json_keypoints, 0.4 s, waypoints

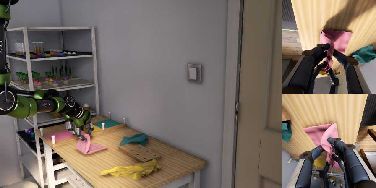R 442 -52 874, 19 25 -95, -98 10 -17, 0, tips 0 -8 146, 12 4 148, -12 5 147. L 442 24 872, 19 -25 -95, 98 10 17, 0, tips 0 9 147, 12 -5 148, -12 -5 148. Base. Camera -134 -1303 1383, 59 78 -21, 80 -60 -3
{"right": {"points": [418.8, -82.8, 987.8, 451.7, -53.4, 875.7, 432.1, -51.3, 872.3], "thumb": [0.0, -8.0, 146.1], "index": [11.5, 4.3, 148.0], "middle": [-11.5, 5.1, 147.4]}, "left": {"points": [418.8, 54.1, 985.6, 451.5, 24.6, 873.5, 431.9, 22.7, 870.1], "thumb": [0.0, 8.7, 146.6], "index": [11.5, -4.9, 148.1], "middle": [-11.5, -5.3, 147.7]}, "base": [0.0, 0.0, 0.000]}

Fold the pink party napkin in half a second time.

{"right": {"points": [433.8, -82.8, 983.5, 463.4, -53.4, 870.6, 443.7, -51.4, 867.7], "thumb": [0.0, 5.7, 139.4], "index": [11.5, -7.9, 142.7], "middle": [-11.5, -4.9, 143.0]}, "left": {"points": [433.6, 54.4, 982.4, 463.7, 24.7, 869.6, 444.0, 22.9, 866.6], "thumb": [0.0, -5.6, 139.8], "index": [11.5, 7.7, 142.2], "middle": [-11.5, 5.6, 142.7]}}
